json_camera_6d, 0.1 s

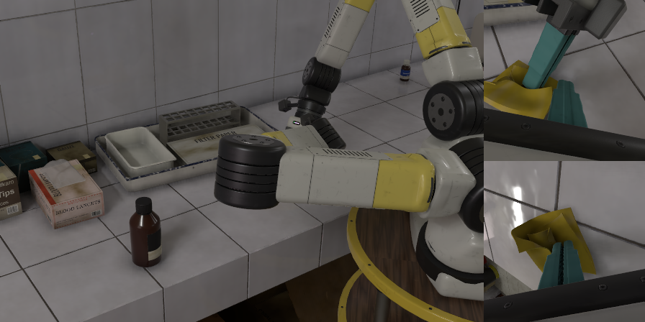R 110 44 1637, -31 95 -2, 42 16 89, 3. L 154 36 1615, -2 28 96, 100 2 1, 0. Camera 841, 2 -88 -48
{"right": {"position": [0.110, 0.044, 1.637], "rotation": [-0.852, -0.265, 0.451, 0.423, 0.158, 0.892], "gripper": 0.003}, "left": {"position": [0.154, 0.036, 1.615], "rotation": [0.019, -0.959, 0.284, 1.000, 0.022, 0.010], "gripper": 0.000}}

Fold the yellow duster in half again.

{"right": {"position": [0.110, 0.045, 1.638], "rotation": [-0.852, -0.265, 0.451, 0.423, 0.157, 0.892], "gripper": 0.000}, "left": {"position": [0.152, 0.031, 1.595], "rotation": [0.019, -0.959, 0.284, 1.000, 0.022, 0.007], "gripper": 0.000}}
